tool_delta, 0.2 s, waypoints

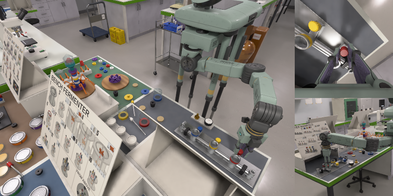R 402 661 384, 0 100 0, 100 0 -9, 21. Base. Camera 729, -1 66 75, 100 2 0

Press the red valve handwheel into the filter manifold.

R501500514500500500490 B500500500
